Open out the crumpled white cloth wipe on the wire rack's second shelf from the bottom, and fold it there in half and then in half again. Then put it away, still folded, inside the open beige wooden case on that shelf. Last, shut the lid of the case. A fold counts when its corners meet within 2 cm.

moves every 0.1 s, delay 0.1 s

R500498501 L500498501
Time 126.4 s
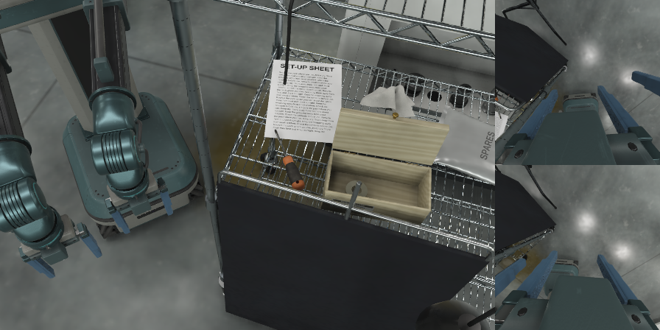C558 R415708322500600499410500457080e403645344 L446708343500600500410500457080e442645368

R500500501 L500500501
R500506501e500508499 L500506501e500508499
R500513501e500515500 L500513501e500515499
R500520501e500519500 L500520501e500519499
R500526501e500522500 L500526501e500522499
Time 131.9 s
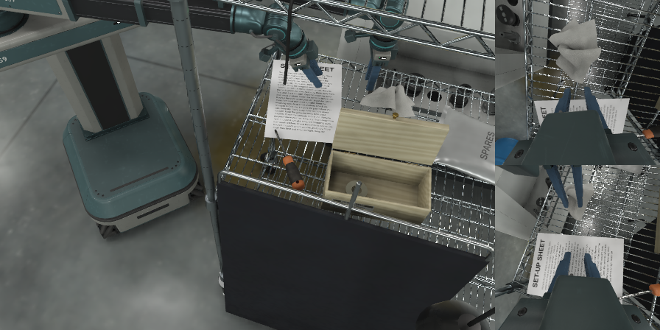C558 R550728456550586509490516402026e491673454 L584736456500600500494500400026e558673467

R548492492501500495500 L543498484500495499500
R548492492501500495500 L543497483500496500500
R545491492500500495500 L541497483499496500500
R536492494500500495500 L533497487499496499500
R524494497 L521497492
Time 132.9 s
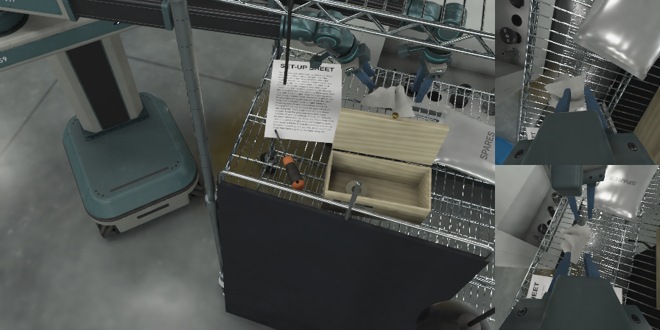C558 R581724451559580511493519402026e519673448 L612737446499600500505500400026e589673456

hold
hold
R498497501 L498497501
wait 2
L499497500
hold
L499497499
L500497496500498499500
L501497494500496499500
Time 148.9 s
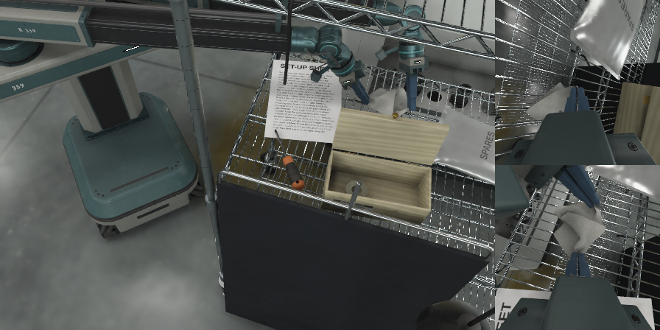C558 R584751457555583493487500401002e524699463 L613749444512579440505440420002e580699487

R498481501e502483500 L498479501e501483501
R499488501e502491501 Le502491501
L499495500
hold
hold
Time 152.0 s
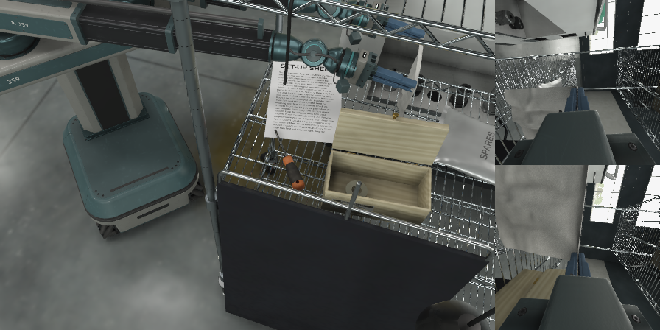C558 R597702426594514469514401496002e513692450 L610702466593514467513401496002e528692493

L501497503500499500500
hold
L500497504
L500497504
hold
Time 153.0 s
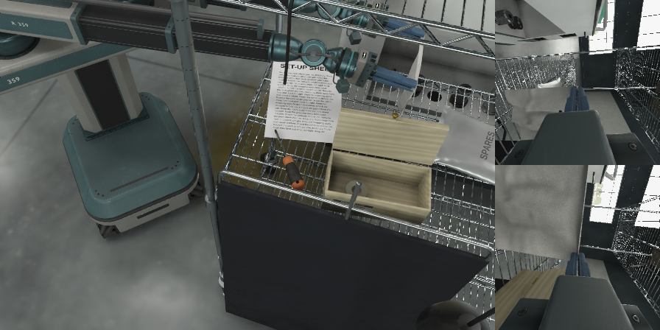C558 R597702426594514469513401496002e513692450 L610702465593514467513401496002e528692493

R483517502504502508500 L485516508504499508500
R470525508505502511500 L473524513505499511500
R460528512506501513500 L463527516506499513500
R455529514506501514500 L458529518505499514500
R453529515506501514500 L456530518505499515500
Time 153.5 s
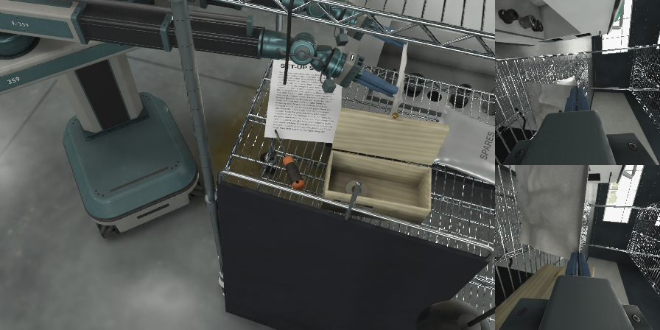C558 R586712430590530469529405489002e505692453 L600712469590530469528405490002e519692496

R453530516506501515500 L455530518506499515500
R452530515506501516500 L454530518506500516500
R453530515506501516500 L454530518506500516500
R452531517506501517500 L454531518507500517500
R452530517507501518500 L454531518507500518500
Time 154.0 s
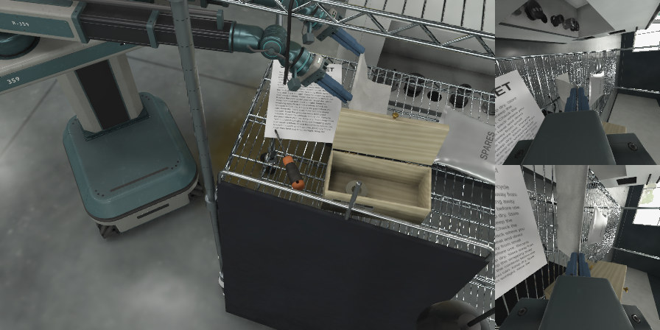C558 R562728438578556473553417481002e488692459 L575728478578556473553417482002e502692501

R451531517508500519500 L453532518507500520500
R451531517508500521500 L453532517508500521500
R452532517508501524500 L453532517509500524500
R455528516509501524500 L456529516509500525500
R466520513508500520500 L467521513508500521500
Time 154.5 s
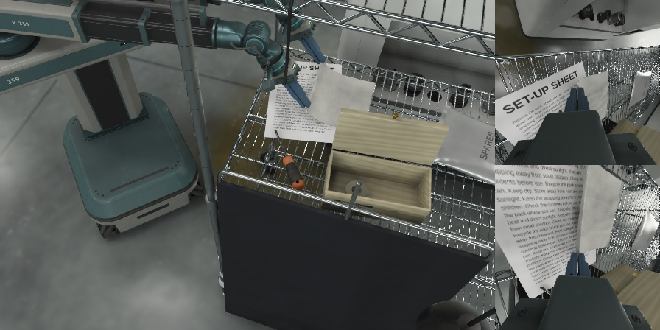C558 R537745447552583482578445472002e480692462 L550745486553583482578444473002e493692504

R477512508506500515500 L478513508506500515500
R487506504503501509500 L488506504503500509500
hold
R498499501
hold
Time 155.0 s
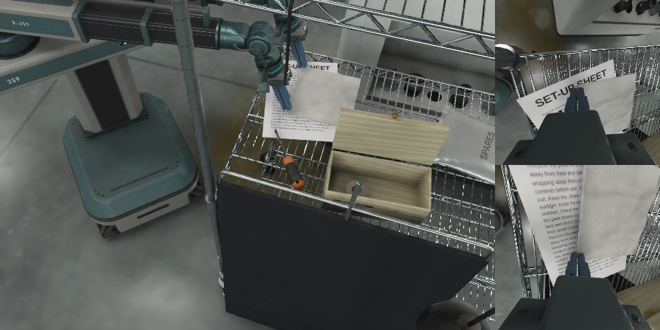C558 R527752451532594489588466468002e482692461 L540752490532594489589466470002e496692503

hold
R500495500500500496500 L500495500500500496500
R502491499500499490500 L502490500500500490500
R506484497500499484500 L505484498501499484500
R511478496502499480500 L510478496502498480500
R516476494505498479500 L516475494505497479500
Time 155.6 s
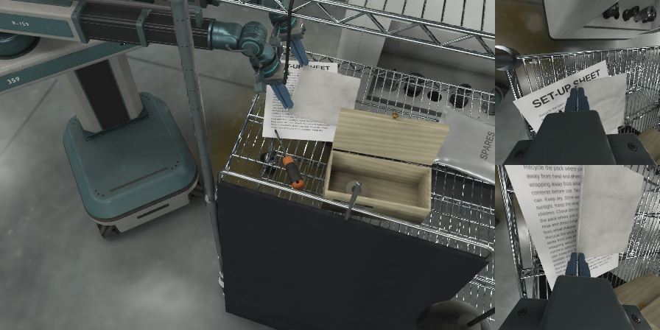C558 R528748451545589490583455468002e476692461 L542748490545589490584454470002e490692503

R521476492507497481500 L521475492507497481500
R527478490510496484500 L526478490510496485500
R530481489511495488500 L529482490511495489500
R533487488510495493500 L532487488510496493500
R534493488508496497500 L532493488508497497500
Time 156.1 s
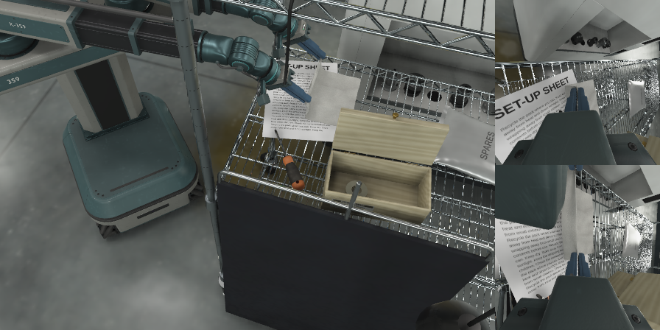C558 R541738446570571506568436464002e473692448 L555737485570571506569436466002e488692492

R534500487504498502500 L532500488504497502500
R532507488500499506500 L531507489500498506500
R528512490498499509500 L528513491498500509500
R524516492497500512500 L524516492498500512500
R519519493497500515500 L518519493497500515500
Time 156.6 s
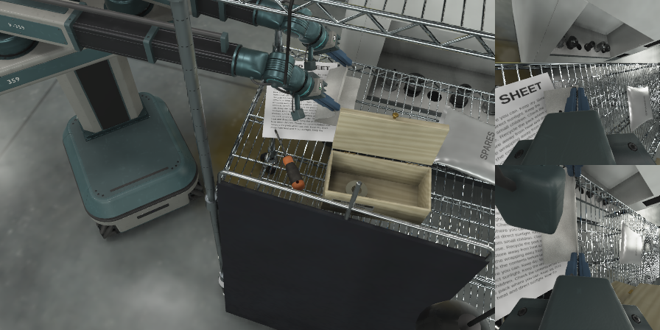C558 R560740440565575513574443464002e495692438 L572740479565575512574442465002e509692481

R515519495497500517500 L514520495496500517500
R509515497497500515500 L509516497497500515500
R504510498497500512500 L505510498498500512500
R501504499498500507500 L501504499499500507500
hold
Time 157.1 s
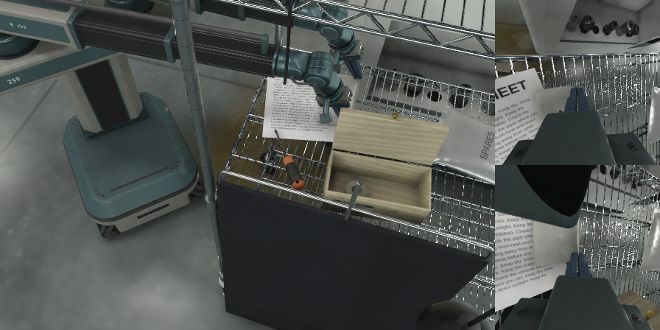C558 R567750437542590508587463466002e516693437 L580750476542590508587462468002e530693480

hold
R498497501500500500522 L499497501500500500522
hold
hold
hold
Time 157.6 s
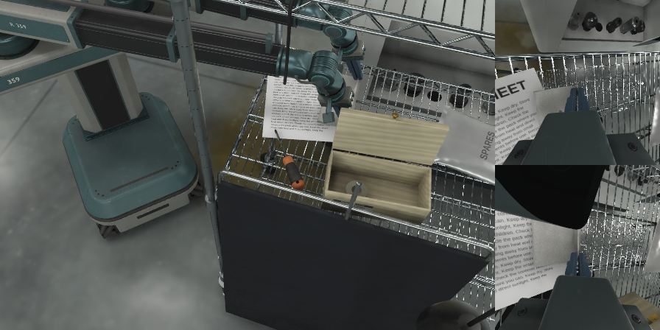C558 R567750437540591508587465467009e518693438 L580750476540591508588464468002e531693480

hold
hold
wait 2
R499496500 L498496500
R499490500e502492499 L498490500e501492500
R499482500e502484499 L499482500e501484500
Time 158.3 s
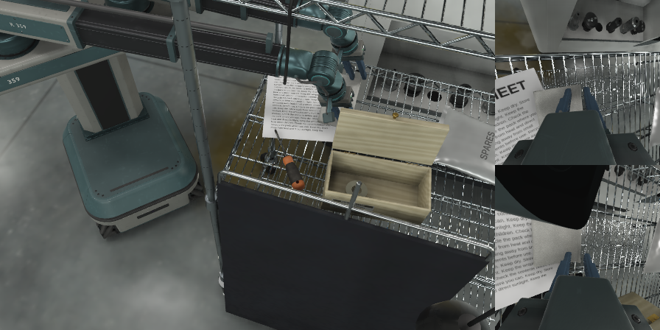C558 R567750437540591508587465467024e518692438 L580750476540591508588464468024e531692480

R499475500e500480499 L499475501e500480500
R499472500e499478499 L499471501e498478500
R499472501e499478499 L499472500e499478500
R499476501500500501500e502479500 L499476500e502479500
R499482501e503484500 L499482500e503484500
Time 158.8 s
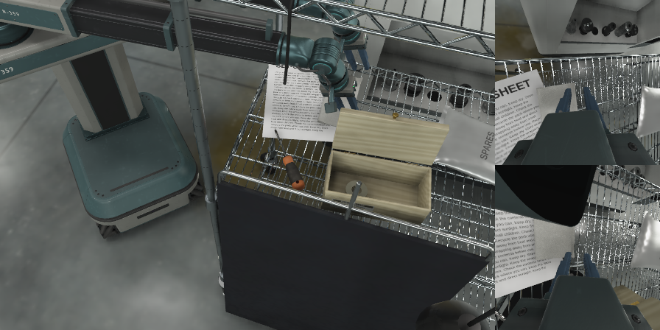C558 R567739437541591508587464466024e517682437 L580739476541591508587463468024e531682480

hold
R499498500
hold
hold
hold
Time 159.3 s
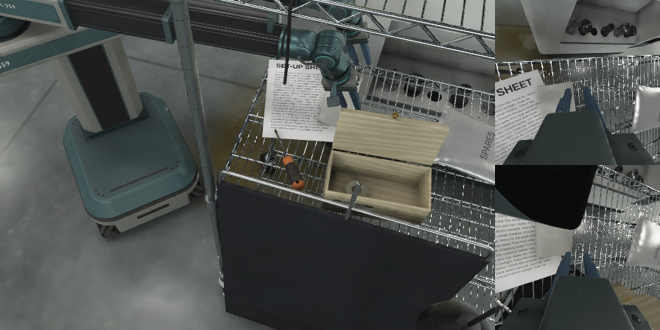C558 R568735437539592508588465466024e518677437 L580735476540591508588464468024e531677480

R486498503501503501500 L498499501501503501503
R472499507502506502500 L498500501502507503500
R459499510504510503500 L497500502504510504500
R451500512505512503500 L496500502505513504500
R447500512504513504500 L496501502505515505500
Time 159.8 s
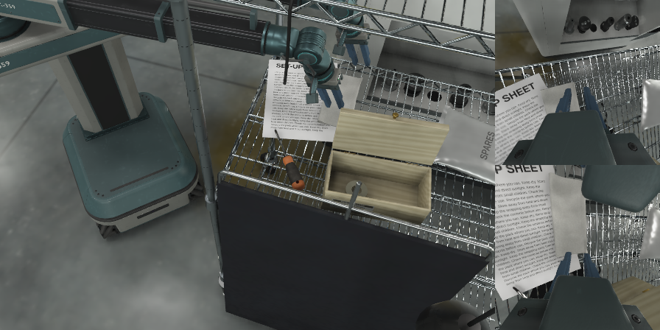C558 R554736440537593508584470455024e509677440 L579736476537593508585470456027e533677480

R446500512504513504500 L496502502505518506500
R446500510504514504500 L496502503506523508500
R446501507505515505500 L494503503507527509500
R448501504505515505500 L493503503507531510500
R450501501504514505500 L493503503506534511500
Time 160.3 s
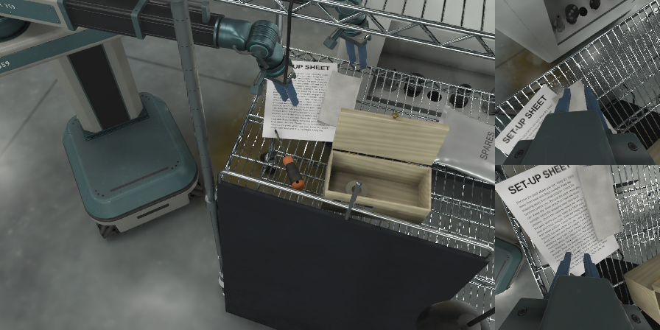C558 R525737445532595506570481432024e483677446 L577738477526596505561488421027e537677482

R452501498504514505500 L493502504505535511500
R453501495504515505500 L493501504504537511500
R455500493503516504500 L493500504503536510500
R454501491503516505500 L493500504502535509500
R451501488504518506500 L494499503500531508500
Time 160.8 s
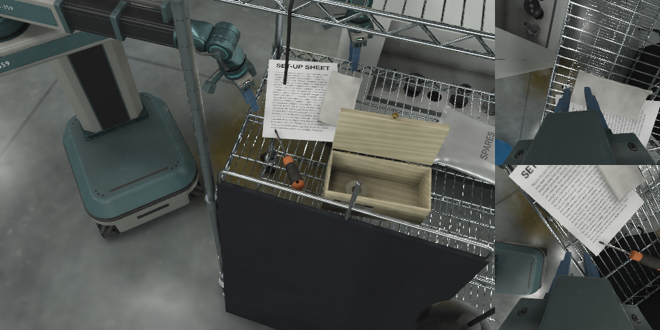C558 R499738442526597505549491413024e461677446 L574740479508600501498501400027e544677486

R448501486504520506500 L495499502500525507500
R444501485504522506500 L497498502500514504500
R442501484503524506500
R440501484503525507500
R440500486502525507500
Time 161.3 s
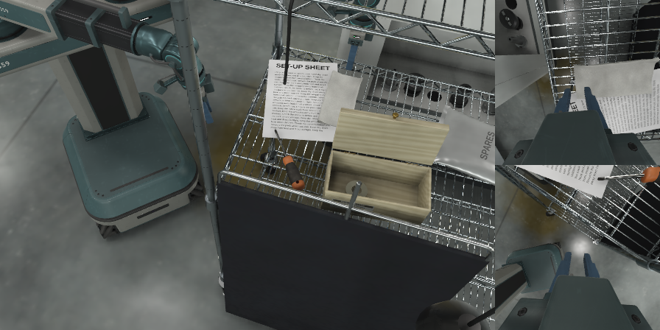C558 R469739434516599503509502400024e438677442 L572740480500600500469500405027e548677487

R440500489502526507500
R439500493501527507500
R438500494500527507500
R442500495500526507500
R453499496500521506500
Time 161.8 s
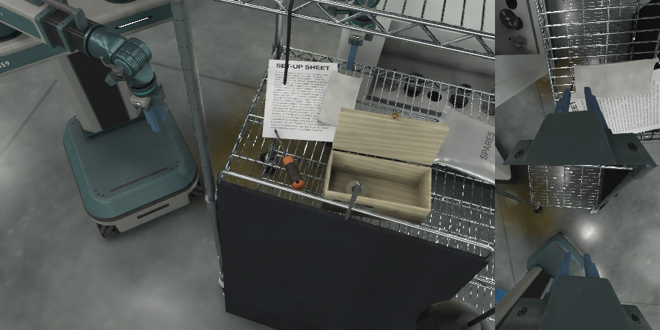C558 R436740428505600501460503409024e414677440 L573740480500600500469500405027e548677487

R467499497500514504500
R483499498500507502500
hold
hold
hold
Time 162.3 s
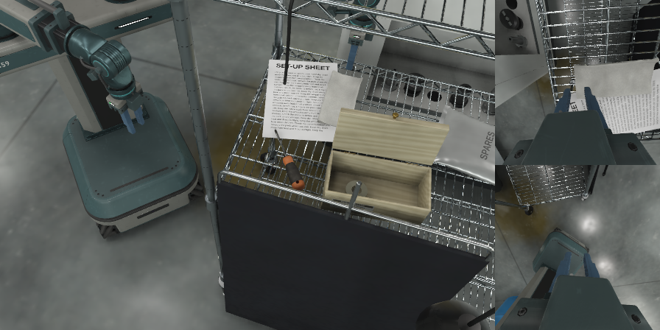C558 R425740427500600500443500418024e403677440 L573740480500600500469500405027e548677487

hold
hold
L498498499500501500500
L498498497
hold
hold
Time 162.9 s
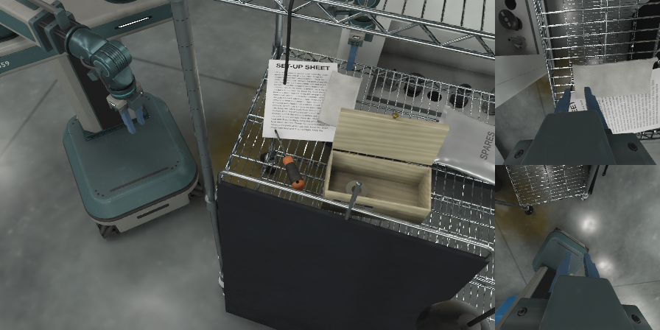C558 R425740427500600500443500418024e404677440 L572740479500600500468500405027e548677487

hold
R499501501 L499501501
R499508501e500509501 L499507501e500509500
R499516500e500517500 L499516500e500517500
R499523500e500521500 L499522500e500521499
R499524500e500522500 L499523500e499522499
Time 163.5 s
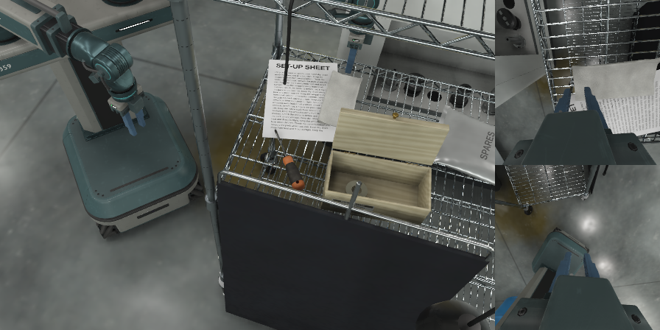C558 R425744427500600500443500418024e404681440 L572744479500600500468500405027e548681487

R498522500e500522500 L499521500e499522500
R498515500e500516500 L499515500e500516500
R499506500
hold
hold
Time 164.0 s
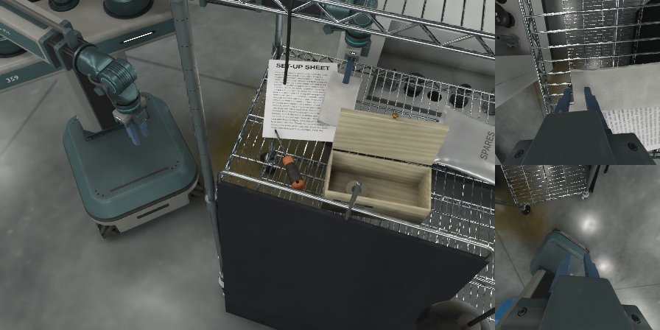C558 R425754427500600500443500418024e404691440 L572754479500600500468500405027e548691486

hold
hold
hold
L499499500
R499500501
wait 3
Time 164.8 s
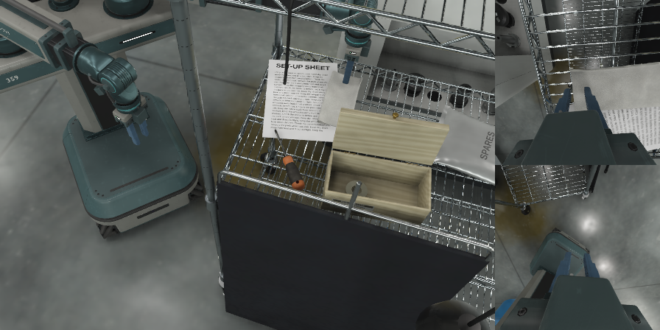C558 R425754427500600500443500418024e404691440 L572754479500600500468500405027e548691486

hold
L499499501
R499500500
L499500500
hold
hold
L499499501501501500473
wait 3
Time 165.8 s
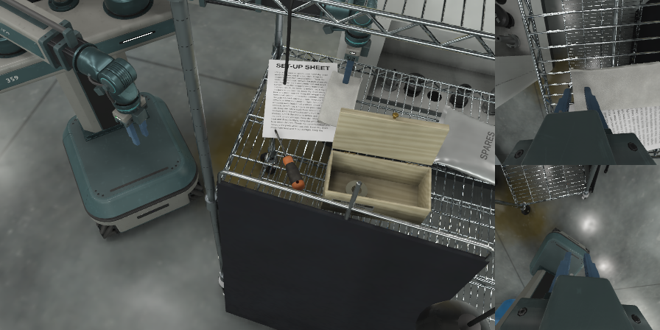C558 R425754427500600500443500418024e404691440 L572754479500600500467500405027e548691487

hold
hold
hold
hold
L499499500504500496500
L499498499508500491500
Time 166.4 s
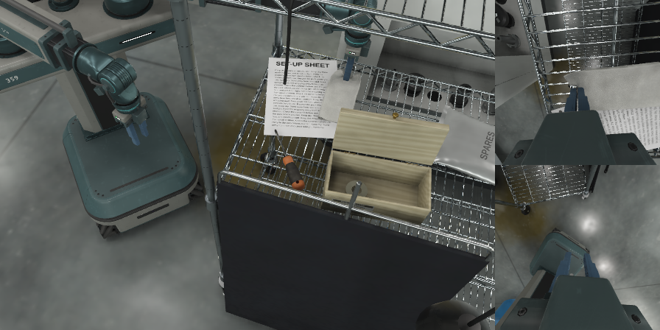C558 R425754427500600500443500418024e404691440 L572754479500600500467500405002e548691486

L499496499511500487500
L499492498513500485500
L498487497515500483500
L497481495516500482500
L496477491515500483500
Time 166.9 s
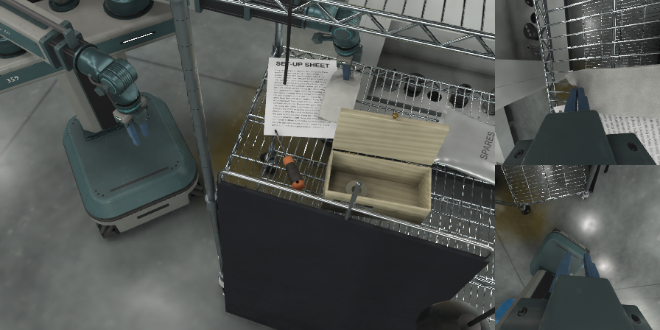C558 R425754427500600500443500418024e404691440 L572751478523595520470527408002e534691475

L495475487515500483500
L493471483515500483500
L492469479514500484500
R499499500 L490471474512500486500
L489477471509499490500
